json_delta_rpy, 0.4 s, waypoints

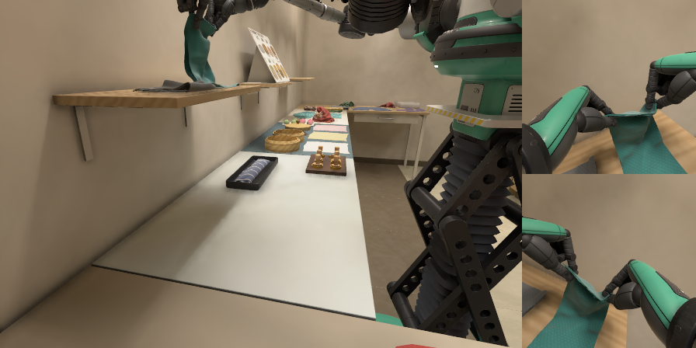R 690 -171 531, 40 35 -84, 91 -9 40, 0, tips 4 41 123, 18 44 123, 6 45 63, -10 43 56, -22 42 51. L 705 -81 536, 29 -45 -84, -90 17 -40, 0, tips 16 -40 126, 18 -54 126, 6 -45 62, -10 -43 56, -22 -41 51. Base. Camera 426 741 406, 12 -94 -33, -99 -12 0

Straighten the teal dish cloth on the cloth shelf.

{"right": {"position": {"x": 47.2, "y": -5.5, "z": -49.0}, "rotation": {"roll": -0.4, "pitch": -4.5, "yaw": 0.0}, "thumb": {"thumb_x": 12.1, "thumb_y": 15.5, "thumb_z": -4.2}, "index": {"index_x": 1.8, "index_y": -8.5, "index_z": -4.1}, "middle": {"middle_x": 0.0, "middle_y": 0.1, "middle_z": 0.0}, "ring": {"ring_x": -0.2, "ring_y": -0.3, "ring_z": 0.0}, "little": {"little_x": 0.4, "little_y": 0.0, "little_z": 0.0}}, "left": {"position": {"x": 45.7, "y": -5.9, "z": -48.5}, "rotation": {"roll": -0.7, "pitch": -4.3, "yaw": 0.1}, "thumb": {"thumb_x": 1.0, "thumb_y": -17.2, "thumb_z": -5.2}, "index": {"index_x": 1.1, "index_y": 15.3, "index_z": -5.0}, "middle": {"middle_x": 0.0, "middle_y": 0.8, "middle_z": 0.6}, "ring": {"ring_x": -0.5, "ring_y": 0.4, "ring_z": 0.5}, "little": {"little_x": 0.6, "little_y": 0.4, "little_z": 0.7}}, "base": {"forward": -0.1, "left": -0.1, "turn_left": 0.0}}
